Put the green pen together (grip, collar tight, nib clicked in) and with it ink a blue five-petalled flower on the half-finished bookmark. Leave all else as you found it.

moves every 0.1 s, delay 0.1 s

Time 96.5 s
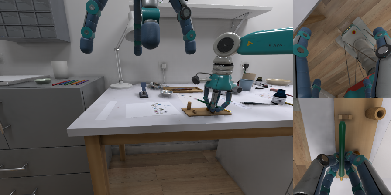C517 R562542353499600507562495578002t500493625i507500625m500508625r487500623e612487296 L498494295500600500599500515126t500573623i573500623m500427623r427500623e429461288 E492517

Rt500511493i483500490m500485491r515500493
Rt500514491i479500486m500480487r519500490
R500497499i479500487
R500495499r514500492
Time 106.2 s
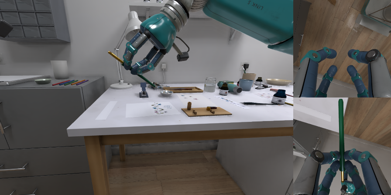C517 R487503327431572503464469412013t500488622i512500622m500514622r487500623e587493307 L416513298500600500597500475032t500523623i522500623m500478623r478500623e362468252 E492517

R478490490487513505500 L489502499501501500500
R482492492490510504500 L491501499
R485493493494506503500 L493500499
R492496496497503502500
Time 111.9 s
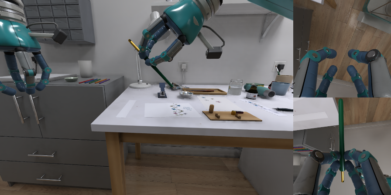C517 R501497322429567522434447446013t500488622i512500622m500514622r487500623e597492282 L432512315500600500586500449032t500523623i522500623m500478623r478500623e369466280 E506517

Ri486501492m498485492r516501491 L501499500 B500492443
Ri486501492m498485492r516501491 Le502497501 B500490439
Ri486501492m498485492r516501491 B500488434
R501498499i486501492m498485492r516501491 L500499500 B500486430
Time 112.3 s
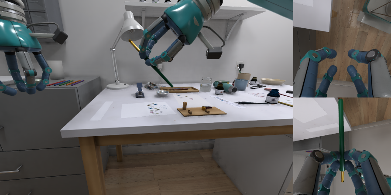C517 R501497321429567522434447447013t500488622i512500622m500514622r487500623e596493281 L432513315500600500585500448032t500523623i522500623m500478623r478500623e369467280 E506517

Ri486501492m498485492r516501491 B501483427
R501499500500501500500i486501492m498485492r516501491 B502481423
Ri486501492m498485492r516501491 L501499500 B503478422
Ri486501492m498485492r516501491 B503476420
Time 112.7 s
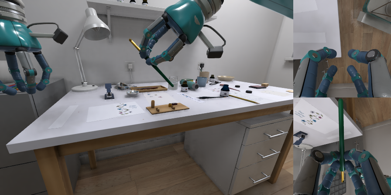C518 R504498323429567522433447447013t500488622i512500622m500514622r487500623e600494282 L435514316500600500586500448032t500523623i522500623m500478623r478500623e373467281 E506517

Ri486501492m498485492r516501491 B504473423
Ri486501492m498485492r516501491 B505470425
Ri486501493m498485492r516501491 B505467430
Ri486501493m498485492r516501491 B504464436
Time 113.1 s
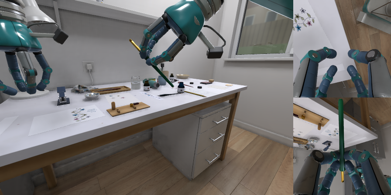C517 R507500325430567524433447448013t500488622i512500622m500514622r487500623e602495284 L438515320501600500585500447032t500523623i522500623m500478623r478500623e375469286 E506517

R499498498i486501493m498485492r516501491 B503461437
Ri486501492m498485492r516501491 B503459437
Ri486501492m498485492r516501491 B503456440
Ri486501492m498485492r516501491 B503453445
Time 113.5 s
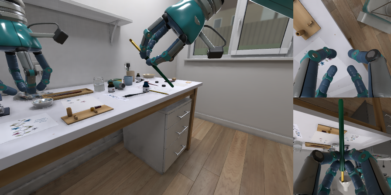C517 R507500325430567524432447448013t500488622i512500623m500514622r487500623e602496283 L438516320500600500585500447032t500523623i522500623m500478623r478500623e374470286 E506517

Ri486501492m498485492r516501491 B502450450
Ri486501492m498485492r516501491 B501448453
Ri486501492m498485492r516501491 B501445458
Ri486501492m498485492r516501491 B501443462
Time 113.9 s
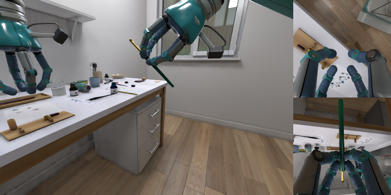C517 R504499323429567522433447447013t500488622i512500622m500514622r487500623e600494283 L435514316500600500586500449032t500523623i522500623m500478623r478500623e373468281 E506517

Ri486501492m498485492r516501491 B500440467
Ri486501492m498485492r516501491 B500438473
Ri486501492m498485492r516501491 B500436480
Ri486501492m498485492r516501491 L500499499 B499435485
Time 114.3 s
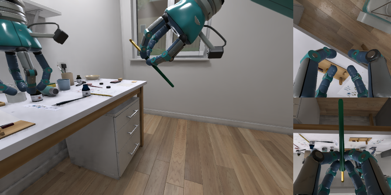C516 R502498321429567522434447447013t500488622i512500622m500514622r487500623e598493282 L433513315500600500586500449032t500523623i522500623m500478623r478500623e370467280 E506517

Ri486501492m498485492r516501491 B498433491
R499498498500499500500i486501493m498485492r516501491 B497432498
Ri486501493m498485492r516501491 B496431502
Ri486501492m498485492r516501491 B496431499
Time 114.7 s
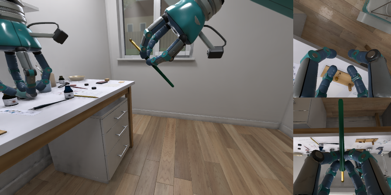C517 R502497323429567520435447446013t500488622i512500622m500514622r487500623e599493285 L434513315500600500587500450032t500523623i522500623m500478623r478500623e372466278 E506517

Ri486501492m498485492r516501491 B497431496
Ri486501492m498485492r516501491 B504430503
Ri486501492m498485492r516501491 B515430516
Ri486501492m498485492r516501491 L498499500 B527430520
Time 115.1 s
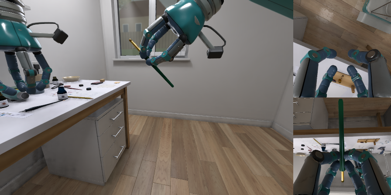C517 R502499324428567520436447445013t500488622i512500622m500514622r487500623e599494287 L434514315500600500587500451032t500523623i522500623m500478623r478500623e372468279 E506517

Ri486501492m498485492r516501491 B538431521
Ri486501492m498485492r516501491 B546432522
Ri486501492m498485492r516501491 B553433522
Ri486501493m498485492r516501491 L500499499 B558434523
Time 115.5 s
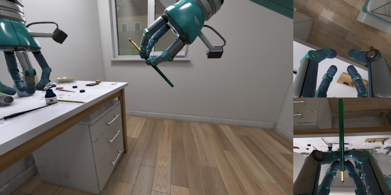C517 R501497325429567521435447446013t500488622i512500622m500514622r487500623e597492286 L432512317500600500587500450032t500523623i522500623m500478623r478500623e370466281 E506517

Ri486501493m498485492r516501491 B559435523
R499499500i486501493m498485492r516501491 B558436523
Ri486501492m498485492r516501491 B555437523
Ri486501492m498485492r516501491 B550438523
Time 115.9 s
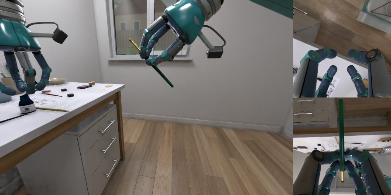C517 R504497327429567520435447446013t500488622i512500623m500514622r487500623e600492288 L435512318500600500587500450032t500523623i522500623m500478623r478500623e373466282 E506517

Ri486501492m498485492r516501491 B541439524
Ri486501492m498485492r516501491 B530439524
Ri486501492m498485492r516501491 B519439524
Ri486501492m498485492r516501491 L499498498
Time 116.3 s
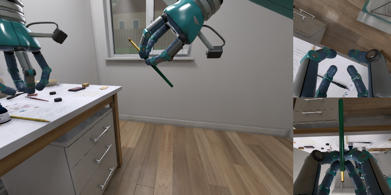C517 R501495324429567520435447446013t500488622i512500622m500514622r487500623e598490286 L433511317500600500587500450032t500523623i522500623m500478623r478500623e370464280 E506517

Ri486501492m498485492r516501491 B499439528
Ri486501492m498485492r516501491 L497498497500499500500 B496441524
Ri486501492m498485492r516501491 B496444512
Ri486501493m498485492r516501491 B498444526
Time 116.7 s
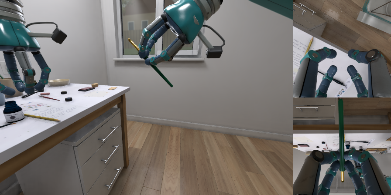C518 R500499323429567521435447446013t500488622i512500622m500514622r487500623e597495285 L431515316501600500587500450032t500523623i522500623m500478623r478500623e370468280 E506517

Ri486501493m498485492r516501491 B499444545
R497497497i486501493m498485492r516501491 L498498497 B499445561
Ri486501492m498485492r516501491 L498498497 B498447560
Ri486501492m498485492r516501491 L500499500 B498451557
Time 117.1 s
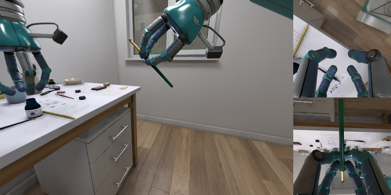C517 R497498323428567519436447444013t500488622i512500623m500514622r487500623e595493288 L428513314500600500588500453032t500523623i522500623m500478623r478500623e368467276 E506517

Ri486501492m498485492r516501491 B499452564
R499499499i486502492m498485492r516501491 B500455573
Ri486502492m498485492r516502491 B501458575
Ri486502492m498485492r516502491 B502461578
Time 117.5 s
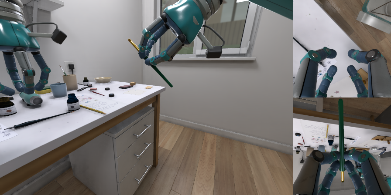C517 R497497324428567519436447444013t500488622i512500622m500514622r487500623e595493289 L429513315500600500588500453032t500523623i522500623m500478623r478500623e368466277 E506517

Ri486502492m498485492r516502491 L500499500 B503463587
R498498499i486502492m498485492r516502491 L498499499 B503466591
Ri486502492m498485492r516502491 B503470590
Ri486502492m498485492r516502491 B504473586
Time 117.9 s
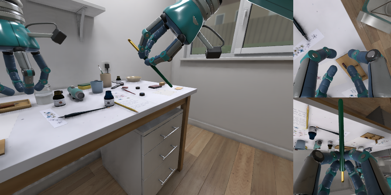C517 R498500323428567518437447443013t500488622i512500622m500514622r487500623e596495288 L429516313500600500589500454032t500523623i522500623m500478623r478500623e369469274 E506517

Ri486502493m498485492r516502491 B505476585
R500499500i486502493m498485492r516502491 B505479584
Ri486502492m498485492r516502491 B505482582
Ri486502492m498485492r516502491 B506485574
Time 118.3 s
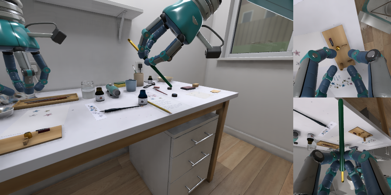C517 R496499325428567518437447443013t500488622i512500623m500514622r487500623e594494290 L428514314500600500589500454032t500523623i522500623m500478623r478500623e367468275 E506517

Ri486502492m498485492r516502491 B506488567
Ri486502492m498485492r516502491 B506489563
Ri486502492m498485492r516502491 B506492554
Ri486502492m498485492r516502491 B506494544
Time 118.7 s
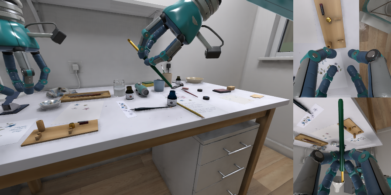C517 R499504321429567520435447445013t500488622i512500622m500514622r487500623e597499284 L431520313500600500587500451032t500523623i522500623m500478623r478500623e369473276 E506517

Ri486502492m498485492r516502491 L501499501 B506495537
R500499500i486502493m498485492r516502491 B505497528
Ri486502493m498485492r516502491 B504498519
R501498498i486502492m498485492r516502491 B503499509
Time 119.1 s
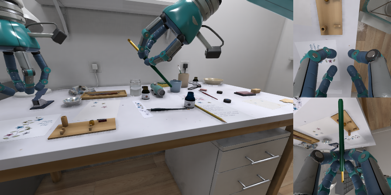C517 R502497324428567520435447445013t500488622i512500622m500514622r487500623e599493287 L433513316500600500587499451032t500523623i522500623m500478623r478500623e372466278 E506517

Ri486502492m498485492r516502491
Ri486502492m498485492r516502491
Ri486502492m498485492r516502491
Ri486502492m498485492r516502491 L500499500
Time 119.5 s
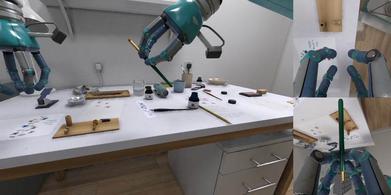C517 R503497324429567520435447445013t500488622i512500623m500514622r487500623e599493286 L434513316500600500587500451032t500523623i522500623m500478623r478500623e372466279 E506517

Ri486502492m498485492r516502491
Ri486502492m498485492r516502491
Ri486502492m498485492r516502491
Ri486502492m498485492r516502491
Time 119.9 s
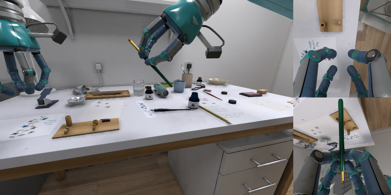C517 R501501328428567520435447445013t500488622i512500622m500514622r487500623e598496291 L432516320500600500587500451032t500523623i522500623m500478623r478500623e371470283 E506517

Ri486502493m498485492r516502491
Ri486502493m498485492r516502491 L500499500
R499498503i486502492m498485492r516502491 L505504506
R498498509i486502492m498485492r517502491 L510509515
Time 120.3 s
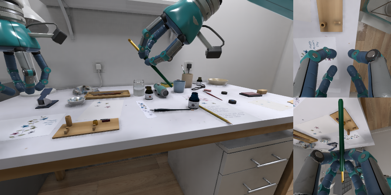C517 R501501328428567520435447445013t500488622i512500623m500514622r487500623e598496291 L432516320500600500587500451032t500523623i522500623m500478623r478500623e371470283 E506517

R497499513i486502492m498485492r517502491 L514514523
R497499513i486502492m498485492r516502491 L516517526
R497499511i486502492m498485492r516502491 L516516524501501500500
R498498510501500500500i486502492m498485492r516502491 L513513520
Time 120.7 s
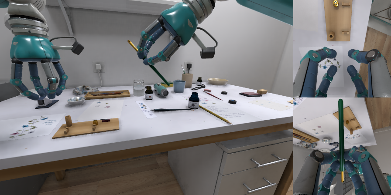C517 R500501333429567520435447445013t500488622i512500622m500514622r487500623e595495292 L438523329500600499587499451032t500523623i522500623m500478623r478500623e377475290 E506517

R499498508i486502492m498485492r517502490 L508511513
R499498506i486502492m498485492r517502490 L504511505
Ri486502492m498485492r516502491 L501507501
Ri486502492m498485492r516502491
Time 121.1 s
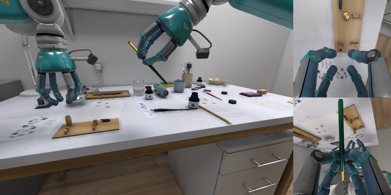C517 R499501337429567520435447445013t500488622i512500622m500514622r487500623e593495293 L442529335500600500587500450032t500523623i522500623m500478623r478500623e382479295 E506517

Ri486502492m498485492r516502491 L500499499
Ri486502492m498485492r516502491
Ri486502492m498485492r516502491
Ri486502492m498485492r516502491
Ri486502492m498485492r516502491 L500500499
Ri486502492m498485492r516502491 L499508500
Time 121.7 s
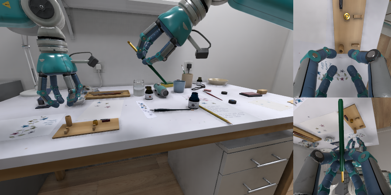C517 R499501337429567520435448445013t500488622i512500622m500514622r487500623e593495293 L442530335500600500587500450032t500523623i522500623m500478623r478500623e382479295 E506517

Ri486502492m498485492r516502491 L498518500
Ri486502492m498485492r516502491 L498523500
Ri486502492m498485492r516502491 L499524500
Ri486502492m498485492r516502491 L499520500
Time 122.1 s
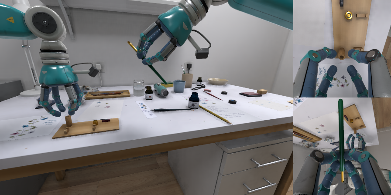C517 R499501337429567520435448445013t500488622i512500622m500514622r487500623e593495293 L441538336500600500587500450032t500523623i522500623m500478623r478500623e382483295 E506517

Ri486502492m498485492r516502491 L499514499
Ri486502492m498485492r516502491 L500506499
Ri486502492m498485492r516502491
Ri486502492m498485492r516502491 L500499499
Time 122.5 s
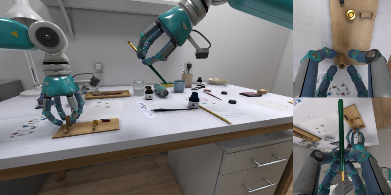C517 R499501337429567520435448445013t500488622i512500622m500514622r487500623e593495293 L441543336500600500587500450032t500523623i522500623m500478623r478500623e382486294 E506517

Ri486502492m498485492r516502491
Ri486502492m498485492r516502491 Lt500497500i497500500m500503500r503500500
Ri486502492m498485492r516502491 Lt500489500i489500500m500511500r511500500
Ri486502492m498485492r516502491 Lt500489500
